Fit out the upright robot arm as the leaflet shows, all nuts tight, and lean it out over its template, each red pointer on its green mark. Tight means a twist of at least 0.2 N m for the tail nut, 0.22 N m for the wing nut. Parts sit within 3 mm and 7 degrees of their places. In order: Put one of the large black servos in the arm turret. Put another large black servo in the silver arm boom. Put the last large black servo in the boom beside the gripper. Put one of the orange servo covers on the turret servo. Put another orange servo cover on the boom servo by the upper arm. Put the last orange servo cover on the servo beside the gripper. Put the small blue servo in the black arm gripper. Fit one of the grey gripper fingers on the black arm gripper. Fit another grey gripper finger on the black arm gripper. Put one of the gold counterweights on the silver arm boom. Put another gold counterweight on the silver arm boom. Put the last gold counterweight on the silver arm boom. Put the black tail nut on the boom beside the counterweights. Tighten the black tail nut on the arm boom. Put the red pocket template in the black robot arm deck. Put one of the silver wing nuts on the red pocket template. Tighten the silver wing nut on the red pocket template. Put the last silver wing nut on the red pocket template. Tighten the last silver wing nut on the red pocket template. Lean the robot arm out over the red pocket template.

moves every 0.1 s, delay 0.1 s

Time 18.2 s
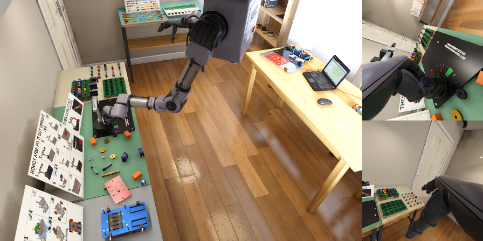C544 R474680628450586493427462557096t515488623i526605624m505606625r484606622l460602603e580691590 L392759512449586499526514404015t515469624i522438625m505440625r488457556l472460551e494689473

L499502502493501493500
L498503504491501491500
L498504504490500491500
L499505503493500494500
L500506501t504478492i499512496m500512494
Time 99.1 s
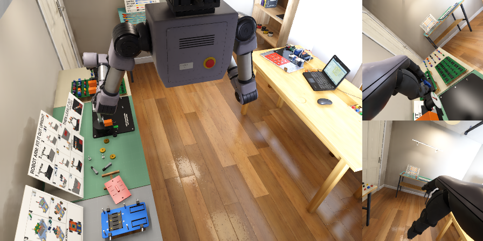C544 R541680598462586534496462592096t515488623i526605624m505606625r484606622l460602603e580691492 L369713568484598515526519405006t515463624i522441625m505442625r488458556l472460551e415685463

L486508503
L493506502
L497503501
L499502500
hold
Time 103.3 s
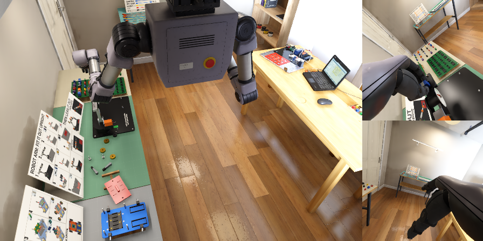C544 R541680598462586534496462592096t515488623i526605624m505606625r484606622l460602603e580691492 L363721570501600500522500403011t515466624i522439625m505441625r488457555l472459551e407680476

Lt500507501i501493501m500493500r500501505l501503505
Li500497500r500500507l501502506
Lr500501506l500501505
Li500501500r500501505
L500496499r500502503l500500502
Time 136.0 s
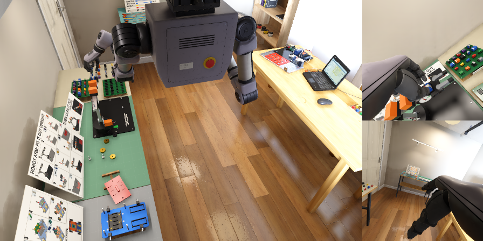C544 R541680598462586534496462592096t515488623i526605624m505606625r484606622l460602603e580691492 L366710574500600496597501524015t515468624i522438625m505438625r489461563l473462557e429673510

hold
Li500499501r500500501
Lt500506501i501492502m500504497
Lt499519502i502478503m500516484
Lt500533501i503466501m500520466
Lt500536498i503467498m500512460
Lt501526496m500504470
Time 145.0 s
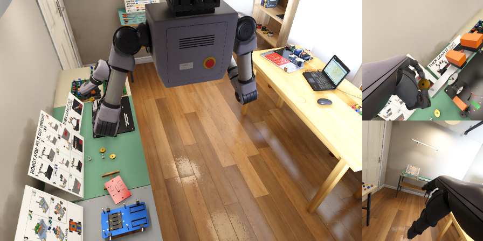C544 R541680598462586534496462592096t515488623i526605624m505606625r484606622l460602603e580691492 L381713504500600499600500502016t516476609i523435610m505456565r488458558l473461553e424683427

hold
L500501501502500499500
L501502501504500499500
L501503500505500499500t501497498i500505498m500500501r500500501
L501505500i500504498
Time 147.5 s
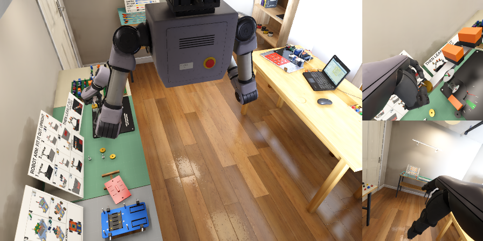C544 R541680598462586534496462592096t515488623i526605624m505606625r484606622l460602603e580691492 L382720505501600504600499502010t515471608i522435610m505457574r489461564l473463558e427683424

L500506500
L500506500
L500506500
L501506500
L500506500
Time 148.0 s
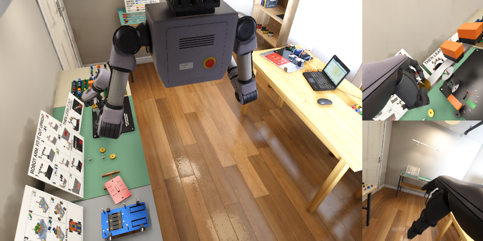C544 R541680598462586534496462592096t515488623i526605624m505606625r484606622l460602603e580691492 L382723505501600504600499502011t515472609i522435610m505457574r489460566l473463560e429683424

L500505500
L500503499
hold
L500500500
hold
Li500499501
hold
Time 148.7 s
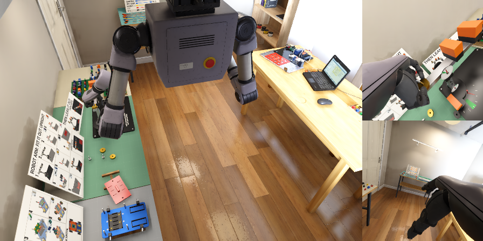C544 R541680598462586534496462592096t515488623i526605624m505606625r484606622l460602603e580691492 L382724505501600504600499502010t515471608i522436609m505457574r489460566l473463560e430684424

hold
Lt500501501
Lt500504500i500496500
Lt500509501i501491501
Lt500513501i501487500
Lt500508501
Lt500503499i500497499
Lt500499499i500502500
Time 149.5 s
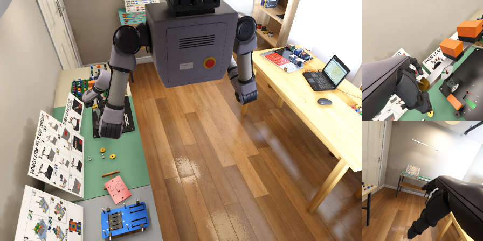C544 R541680598462586534496462592096t515488623i526605624m505606625r484606622l460602603e580691492 L382724505501600504600499502028t515483609i524423610m505457574r489460566l473463560e430684424

L500496499
L500489499
L499478499
L500467499
L500477491
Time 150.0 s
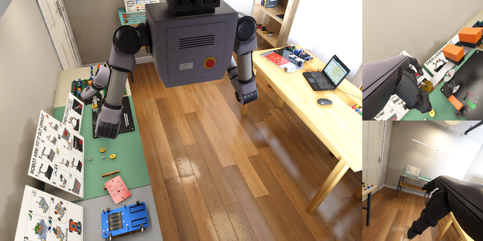C544 R541680598462586534496462592096t515488623i526605624m505606625r484606622l460602603e580691492 L382718504501600504600499502026t515482608i523426610m505457574r489460566l473463560e427682424

L499509477499502500500
L499537466499504500500t500501500i500499500
L501549462499504500500
L502550467500503500500
L503554470500504500500
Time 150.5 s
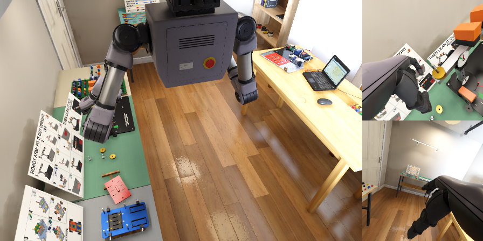C544 R541680598462586534496462592096t515488623i526605624m505606625r484606622l460602603e580691492 L382729490501600503600499497027t515483608i523425610m505457574r489460566l473463560e423672409

L504555476500505500500
L505557482499507500500
L506553488499508501500
L507549490499509501500
L507541490499508501500
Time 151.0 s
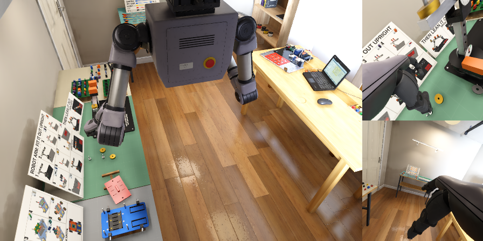C544 R541680598462586534496462592096t515488623i526605624m505606625r484606622l460602603e580691492 L384757480501600501599500485027t515483608i523425610m505457574r489460566l473463560e436674406

L504532489500506500500
L502524489500504500500
L500515492
L500510495
L500505498
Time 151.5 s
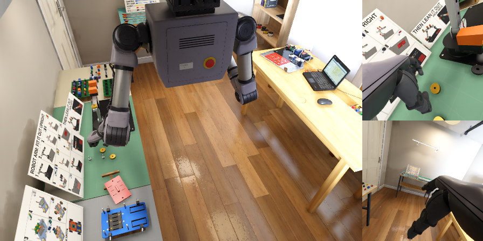C544 R541680598462586534496462592096t515488623i526605624m505606625r484606622l460602603e580691492 L386771475500600500597500477027t515483608i523425610m505457574r489460566l473463560e440677409

L500502499
L500501499500501500500
hold
L500500499500500500500
hold
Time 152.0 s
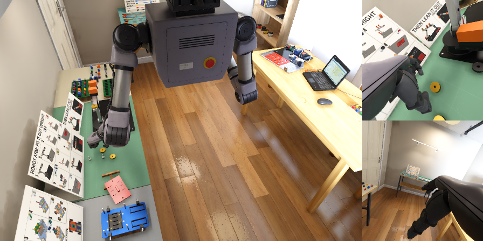C544 R541680598462586534496462592096t515488623i526605624m505606625r484606622l460602603e580691492 L386772474500600500597500477027t515483608i523425610m505457574r489460566l473463560e440677409

hold
L500507503
L500515505
L501520505
L502521503
L501520502
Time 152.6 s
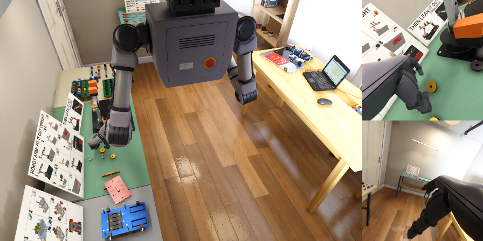C544 R541680598462586534496462592096t515488623i526605624m505606625r484606622l460602603e580691492 L386778476500600500597500477027t515483608i523425610m505457574r489460566l473463560e441680413

L500516501t500499500
L500512500
L500508499
L500504500
hold
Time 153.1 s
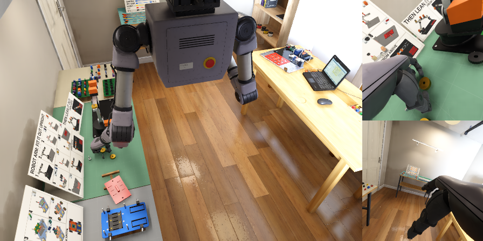C544 R541680598462586534496462592096t515488623i526605624m505606625r484606622l460602603e580691492 L386786476500600500597500477026t515482608i523425610m505457574r489460566l473463560e442683419

hold
Lt500498500i500502500
Lt500494500i500505500
Li499508500
Li500505500
Li500505500
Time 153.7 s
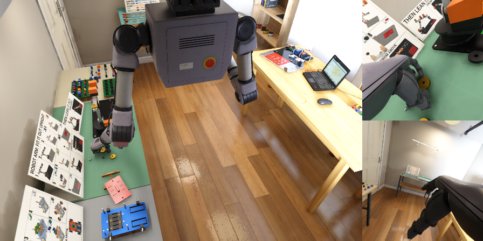C544 R541680598462586534496462592096t515488623i526605624m505606625r484606622l460602603e580691492 L386786476500600500597500477018t516477608i523431610m505457574r489460566l473463560e442683419

Lt500499500i500501500
Lt500499500
Lt500498500i500499500
Lt500497500
Lt500499499i500504499m500500499
Lt500497499i499506498m500500497r500499498l500499498
Lr500500497l500500497
Lm500500497
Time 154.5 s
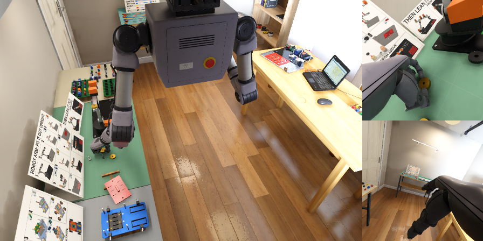C544 R541680598462586534496462592096t515488623i526605624m505606625r484606622l460602603e580691492 L386786476500600500597500477014t515474608i523434610m505456572r489460565l473462559e441683419

Lt501496498m500500497r500500497l500500498
Lt501495498i500506498m500500497r500500497l500500498
L501499500t501494498m500500497l500500498
L501492500t501493498i500507497m500500497r500500497l500500498
L500482501m500500497l500500498
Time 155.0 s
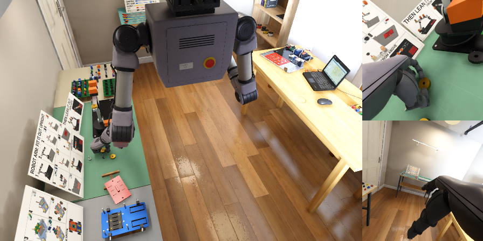C544 R541680598462586534496462592096t515488623i526605624m505606625r484606622l460602603e580691492 L386785476500600500597500477014t516474608i523434610m505456568r489460561l473463555e442683419

L497468504500498500500t501492498m500500497r500499497l500499498
L497457508500497500500i500508497m500500497l500499498
L498446510500496500500t501492497m500499498r500499498
L499442508499495500500t501491497i499509497m500499498r500499499l500499499
L501437507499495500500i499509496m500499499r500499499l500499499
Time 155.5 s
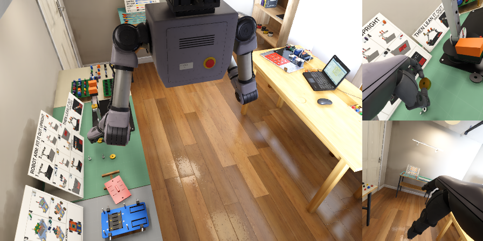C544 R541680598462586534496462592096t515488623i526605624m505606625r484606622l460602603e580691492 L385764479500600500598500482014t515474609i523434610m505456564r488459557l473462552e440678410

L503437505499495500500r500499499
L504435504499495500500t501492497i499508496r500499499l500499499
L503436505500494500500
L500439513500494500500t501493497
L498444522499494500500
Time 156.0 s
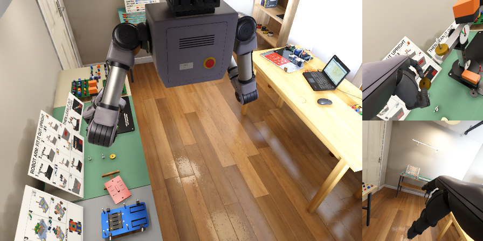C544 R541680598462586534496462592096t515488623i526605624m505606625r484606622l460602603e580691492 L387730482500600500600500492014t515474609i523434610m505455563r488457556l472460551e430668401

L494454532499495500500
L491465537499495500500i500507497
L490479536499496500500
L491489532500497500500
L494499522500498500500
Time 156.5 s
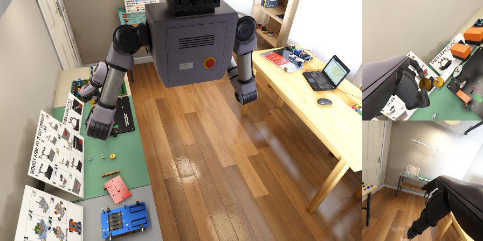C544 R541680598462586534496462592096t515488623i526605624m505606625r484606622l460602603e580691492 L383711499501600499600499500014t515474608i523435610m505455563r488457556l472460551e422677417

L496503514500498501500
L498504507
L498502502
L498500500500500500500
hold
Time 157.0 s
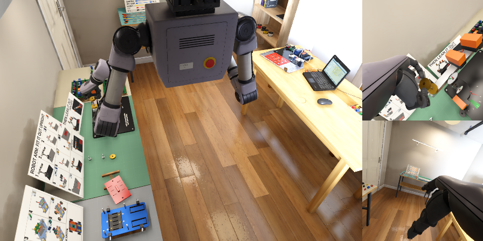C544 R541680598462586534496462592096t515488623i526605624m505606625r484606622l460602603e580691492 L382712504500600499600500502014t515474608i523435610m505455563r488457556l472460551e425683427

hold
hold
L500501500
L500503500
L500505500
L500506499501500500500
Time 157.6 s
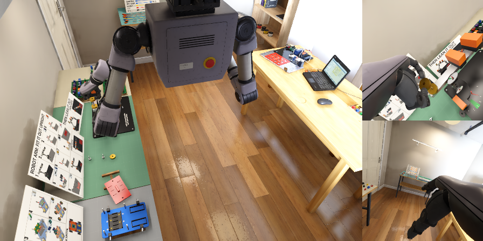C544 R541680598462586534496462592096t515488623i526605624m505606625r484606622l460602603e580691492 L381713504500600499600500502014t515474608i523435610m505455563r488457556l472460551e425683427

L500506499
L500506500
L500506500
L501506500
L501506500
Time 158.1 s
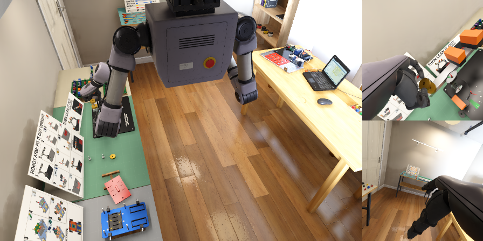C544 R541680598462586534496462592096t515488623i526605624m505606625r484606622l460602603e580691492 L381716504500600499600500502014t515474608i523435610m505455563r488457556l472460551e426683426

L500505500
L500506500
L500506500
L501505500
L501505500
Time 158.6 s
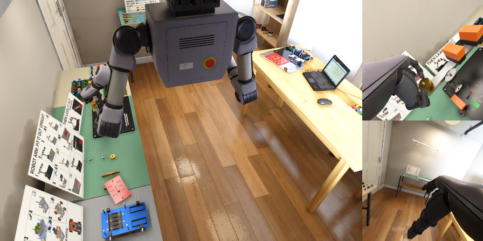C544 R541680598462586534496462592096t515488623i526605624m505606625r484606622l460602603e580691492 L381719504500600500600500502014t515474608i523434610m505455563r488457556l472460551e428684426

L500506500
L500506500
L500505500
L501504500
hold
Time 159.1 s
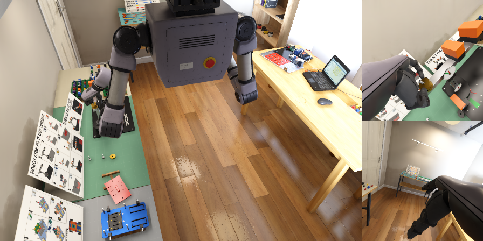C544 R541680598462586534496462592096t515488623i526605624m505606625r484606622l460602603e580691492 L381722504500600500600500502014t515474608i523434610m505455563r488457556l472460551e429684426

hold
L500500500t501494498i500506497
Lt500498499i500503499
Lt500501500i500499500
hold
Lt500501500
Lt500503500i500496500m500501503r500501503l500501502
